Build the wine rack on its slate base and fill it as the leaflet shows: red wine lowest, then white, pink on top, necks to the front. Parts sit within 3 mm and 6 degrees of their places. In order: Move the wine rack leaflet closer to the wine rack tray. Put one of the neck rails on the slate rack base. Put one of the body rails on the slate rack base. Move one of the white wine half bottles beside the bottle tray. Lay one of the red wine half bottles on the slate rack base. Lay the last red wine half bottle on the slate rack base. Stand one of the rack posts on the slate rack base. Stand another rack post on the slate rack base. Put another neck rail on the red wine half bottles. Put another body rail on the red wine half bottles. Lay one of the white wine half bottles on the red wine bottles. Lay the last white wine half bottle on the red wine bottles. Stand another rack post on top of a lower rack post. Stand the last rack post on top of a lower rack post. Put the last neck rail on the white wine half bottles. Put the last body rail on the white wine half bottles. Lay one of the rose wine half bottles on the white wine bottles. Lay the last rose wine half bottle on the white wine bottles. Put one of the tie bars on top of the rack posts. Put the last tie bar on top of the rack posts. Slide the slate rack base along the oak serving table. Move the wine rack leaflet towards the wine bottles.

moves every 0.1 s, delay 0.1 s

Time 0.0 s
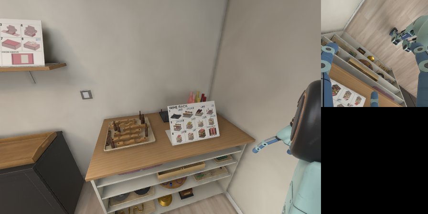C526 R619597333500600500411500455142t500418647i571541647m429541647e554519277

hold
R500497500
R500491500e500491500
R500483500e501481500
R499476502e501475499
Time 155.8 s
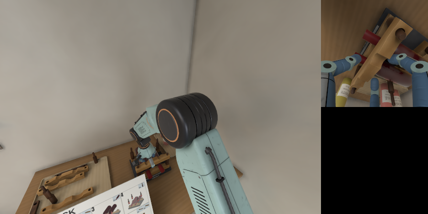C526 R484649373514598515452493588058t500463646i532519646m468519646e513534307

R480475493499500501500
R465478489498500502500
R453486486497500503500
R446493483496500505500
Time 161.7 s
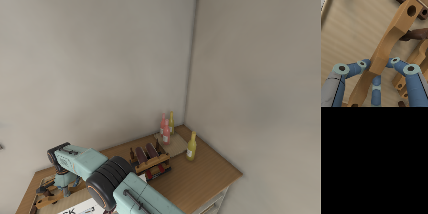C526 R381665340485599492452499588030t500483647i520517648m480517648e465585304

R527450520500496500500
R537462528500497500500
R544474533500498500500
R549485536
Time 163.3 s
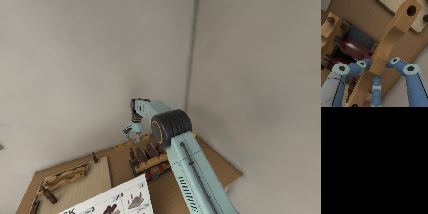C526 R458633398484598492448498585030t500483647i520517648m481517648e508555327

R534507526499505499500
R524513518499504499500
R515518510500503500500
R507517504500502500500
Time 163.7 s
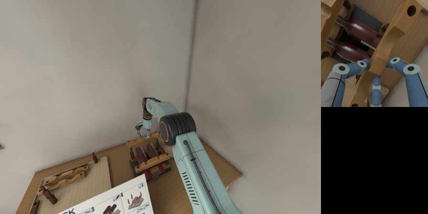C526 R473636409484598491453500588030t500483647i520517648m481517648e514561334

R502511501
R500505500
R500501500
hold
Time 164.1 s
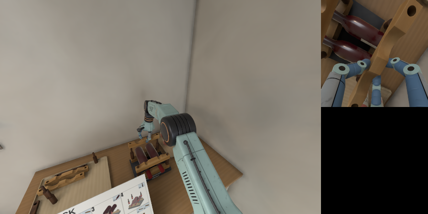C526 R475641410484598492454500589030t500483647i520517648m481517648e515563336

hold
R500501500501500500500
R501502500503501501500
R501502500504501502500
R501502500503501503500
R501503500502500502500
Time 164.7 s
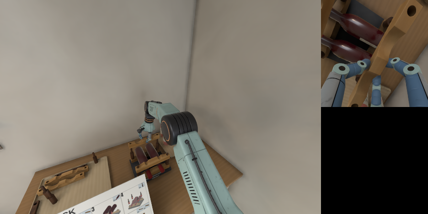C526 R475642410483598495455496589030t500483647i520517648m481517648e515560334

R500504501
R499505501501500500500
R500506500
R500505499
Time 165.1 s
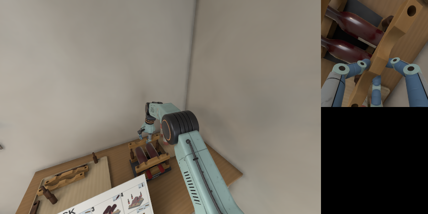C526 R475644411481598498455494589030t500483647i520517648m481517648e516559334

R500506499
R500506500
R500505501
R500505500
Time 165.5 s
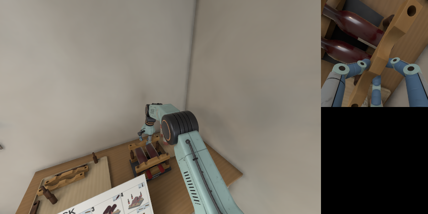C526 R475646410481598498455494589030t500483647i520517648m481517648e516560334

R500505500
R500505500
R500505500
R500506500
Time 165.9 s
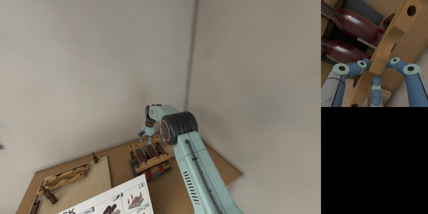C526 R475649411481598498455494589030t500483647i520517648m481517648e515561334

R500506500
R500506500
R500505500
R500505500
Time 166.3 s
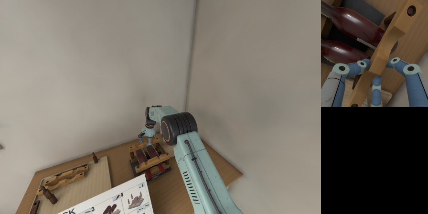C526 R475651411481598498456494589030t500483647i520517648m481517648e515561335

R500505500
R500505500
R500505500
R500504500
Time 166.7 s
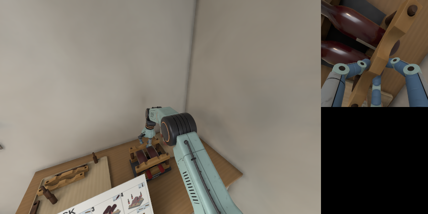C526 R475654411481598498456494589030t500483647i520517648m481517648e515562335

R500503500
hold
hold
hold
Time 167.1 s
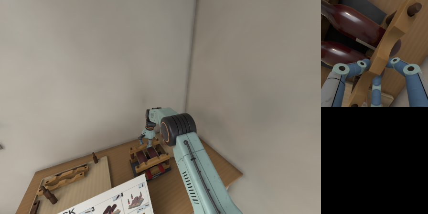C526 R475655411481598498456494589030t500483647i520517648m481517648e515563336

Rt500515493i499497499m501496499
Rt500499500i499500500m501500500
Rt500498500i502501500m498501500
R500500500t500495500i504500500m496500500
Rt500488499i509502499m491502499
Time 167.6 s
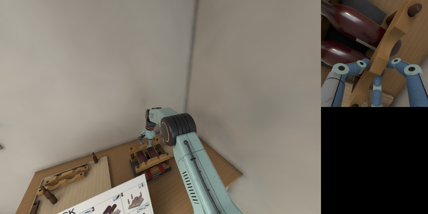C526 R475655411481598498456494589033t500482647i521519648m480519649e515563336

Rt500474499i521507498m480507498
Rt500467499i526511498m474510498
Rt500469500i525511499m475511499
Ri515506499m484507499
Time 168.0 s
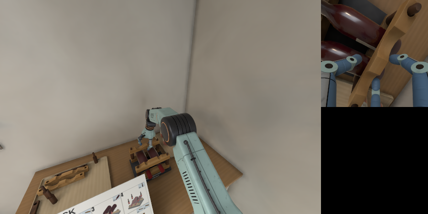C526 R475655411481598498456494589071t500458647i537524647m464524647e515563336

Rt500492500
Rm498500500
hold
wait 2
R500497500
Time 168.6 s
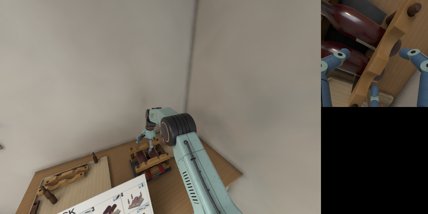C526 R475655411481598498456494589104t500440647i552530646m448530647e515563336

R500490500
R502481499
R504474498
R514471492500502501500
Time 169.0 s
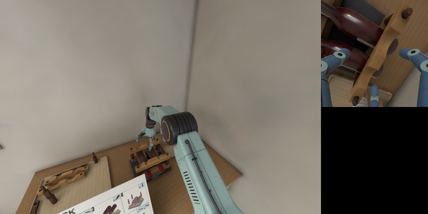C526 R475651410481598498455493589104t500440647i552530646m448530647e515561335

R529472484499505501500
R542477477498508500500
R550483473498510499500
R556489472498512500500
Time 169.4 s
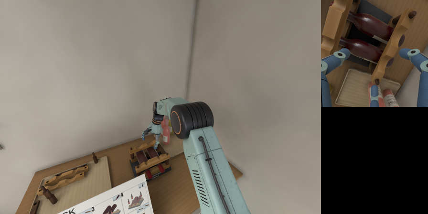C526 R489638403480598499464494593104t500440647i552530646m448530647e522548327

R559494473499513503500
R558497475501517508500
R556500477504522513500
R552502481504526516500
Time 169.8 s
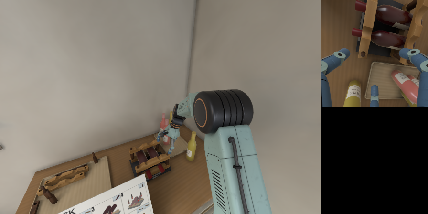C526 R514636392471596505487491599104t500440647i552530646m448530647e535534315

R547504485502528518500
R544506489500528519500
R544508491499528521500
R546512493499526523500
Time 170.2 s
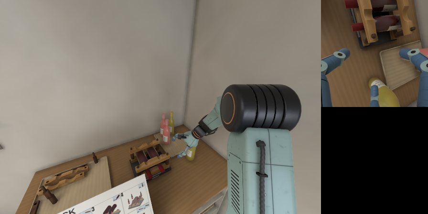C526 R534637386452584524531491595104t500440647i552530646m448530647e548528307

R548515494500523525500
R551519497503519527500
R554524502507514528500
R550528508512509525500
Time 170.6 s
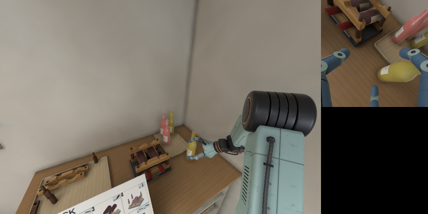C526 R552643385436565541558506581104t500440647i552530646m448530647e565534312

R543530512516505520500
R533529516516502515500
R525527518514500509500
R517522520512500505500
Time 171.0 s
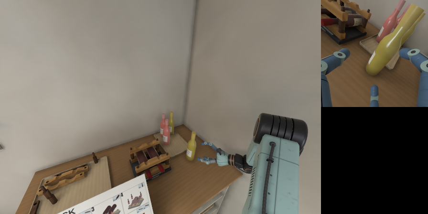C526 R571655391424531557562508578104t500440647i552530646m448530647e588557324

R509515520509501502500
R503509517505501500500
R498504511502501499500
R497501506501501499500
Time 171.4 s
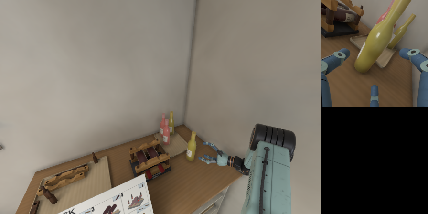C526 R575661399424522561562501578104t500440647i552530646m448530647e594571329

hold
hold
hold
R496501502
R492503506
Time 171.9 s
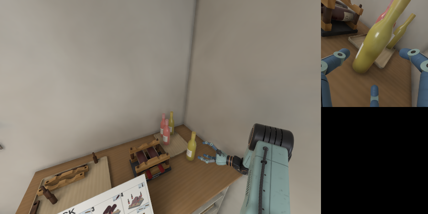C526 R574661400424522561563500578104t500440647i552530646m448530647e593571330

R485505512
R480505517
R478505518500500499500
R479505516
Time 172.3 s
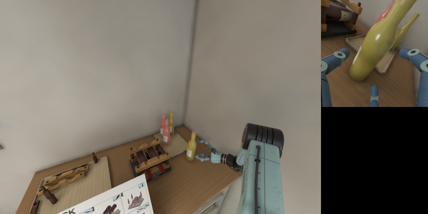C526 R567663405424522561563500578104t500440647i552530646m448530647e589573333

R482505513
R487504511
R492503507
R495502504
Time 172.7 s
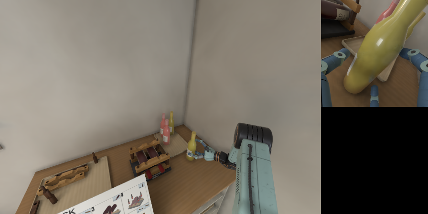C526 R561664411424523561563500578104t500440647i552530646m448530647e584574337

R498501502
hold
R500500500
hold
Rt500513500i491495501m508495500
Rt500525501i483490501m518490500
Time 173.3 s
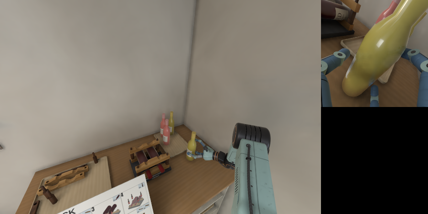C526 R560665412424523561563500578104t500440647i552530646m448530647e583575338

Rt500515504i492495504m509495504
Rt500511505i492496504m508495504
Rt500508504i492496503m507494503
Rt500512503i489494502m507494503
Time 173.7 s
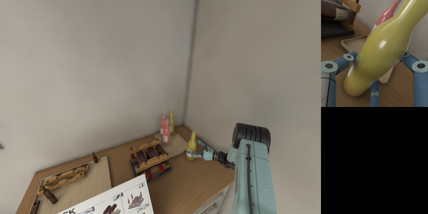C526 R560665412424523561563500578077t500455652i541524650m459525650e583575338

Rt500518501i487492501m507492503
Rt500519500i487491500m508491502
Ri486489499
Ri487488498m507489500
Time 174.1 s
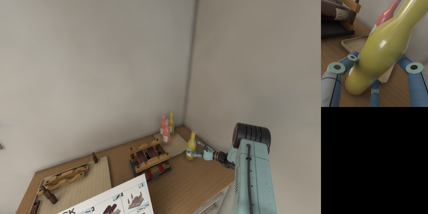C526 R560665412424523561563500578071t500457655i534523653m461525654e583575338

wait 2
Rt500536491i490491497m505495498
Ri487490496m507494498
Ri487488496
Rt500530493i487482497m508488499
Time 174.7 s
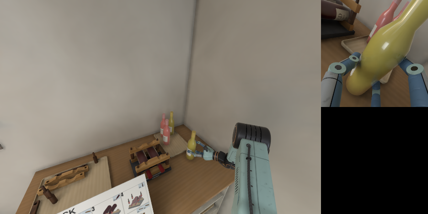C526 R560664412424523561563500578071t500462654i533527652m460529653e583575338

Rt500528493m508486499
Ri488481497
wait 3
R500495501
R500487501
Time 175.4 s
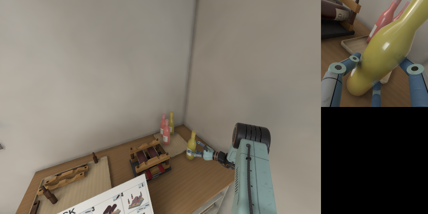C526 R559665412424523561563500578070t500462654i533527652m461529652e583575338

R497475500501500499500
R492466499502499495500
R481462497503498488500
R470462496503497482500
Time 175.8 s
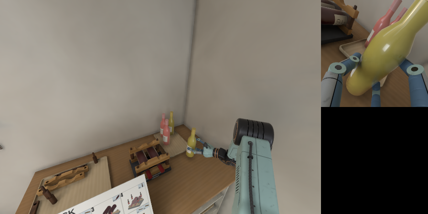C526 R558656411425525561563497578070t500462654i531528652m459529652e580566334

R467469496503495479500
R469476496504494477500
R472482497505492476500
R473484497505491477500
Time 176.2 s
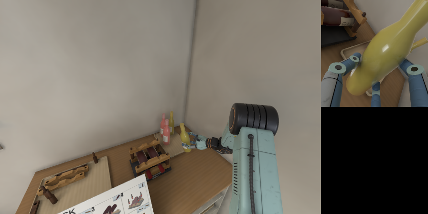C526 R545644410432544559553475581070t500462654i531528652m459529652e566547326

R475486497506490478500
R476487497506488479500
R478488498506487480500
R479489498507486481500
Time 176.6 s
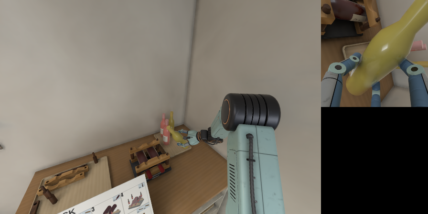C526 R534639409441561553528453584070t500462654i531528652m459529652e555537318

R481490498507486481500
R482491498507485482500
R483492498507484483500
R484493498507483483500
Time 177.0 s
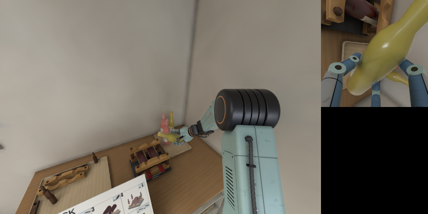C526 R525635408450571549494441580070t500462654i531528652m459529652e547532313

R485493498506482483500
R486494498506482484500
R487495498506482485500
R487495498506481485500
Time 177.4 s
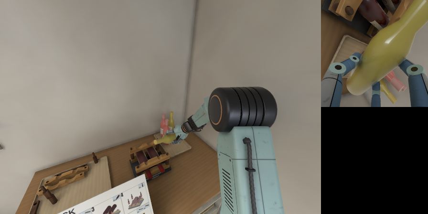C526 R519633407457579544458439568070t500462654i531528652m459529652e543531311

R487494498506481485500
R487494498506481485500
R486495499505480486500
R487495499505480486500
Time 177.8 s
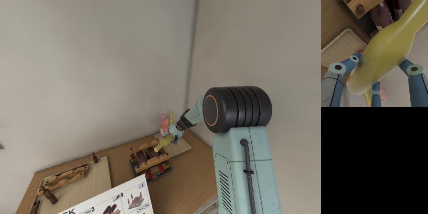C526 R513632406463584540429447546070t500462654i531527652m460529652e539530310

R487496498504480486500
R486495498504479486500
R485496498503479486500
R484496499502480487500
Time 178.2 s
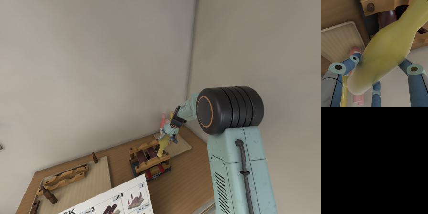C526 R508631406469588536411460522070t500462654i531527652m460529652e535531310

R483496498501479487500
R483497498501479486500
R479498498500479487500
R475499498499479488500
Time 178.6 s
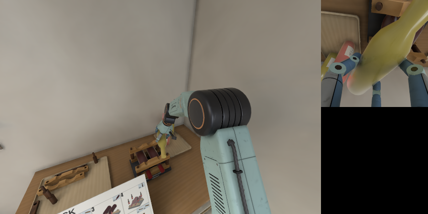C526 R501630405478593530403480490070t500462654i531527652m460529652e531532311

R471503497499481489500
R470508497499484491500
R478516497500490495500
R488520498501495498500
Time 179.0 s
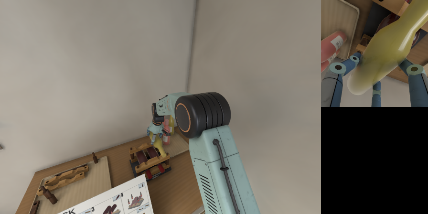C526 R490632404487596523408497462070t500462654i531527652m460529652e523537315

R496516498
R499509499500500500500
R500503499
hold
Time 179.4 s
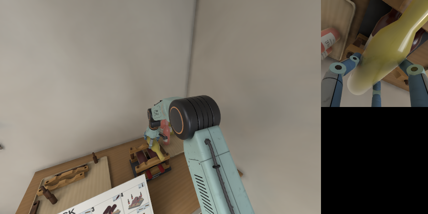C526 R485640404488597523411500455070t500463654i531528652m460530652e521540318

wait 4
R500497499
hold
hold
hold
R500501500500499500500
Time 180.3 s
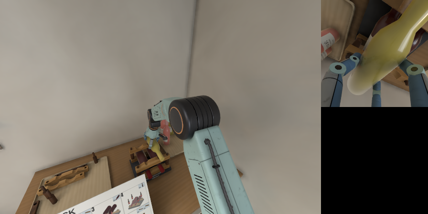C526 R485641404488597522410500456070t500463654i531528652m460530652e521539318

R501506500
R501509500500499500500
R501509500
R500508499
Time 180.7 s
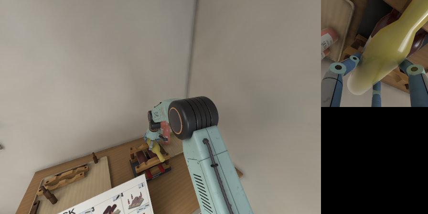C526 R486644404488597522411500454070t500463654i531528652m460530652e520541319

R500506499
R500503499
R500501500
hold
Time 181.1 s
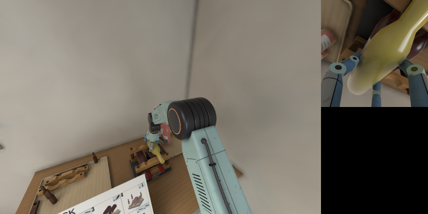C526 R485647404488597522411500454070t500463654i531527652m460529652e520542320

hold
Rt500507498i508504500m490506500
Rt500485497i521510499m479511497
Rt500490496i523508499m478509497
R500500499t500491495i523507497m481507495
